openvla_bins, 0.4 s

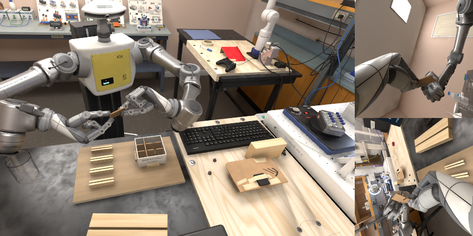R -213 0 619, 80 -44 41, 39 90 19, 0, tips 17 39 134, 18 61 136, 7 49 68, -11 47 60. L -171 -27 638, -80 45 -40, 40 89 20, 0, tips 17 -41 135, 20 -54 135, 7 -47 69, -11 -45 61. Base. Camera 657, 9 -78 -62

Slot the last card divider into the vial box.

92 138 115 128 128 128 24 127 125 128 128 131 128 128 127 134 128 126 135 145 120 136 155 133 108 0 128 128 128 128 128 128 128 127 128 128 128 128 128 128 128
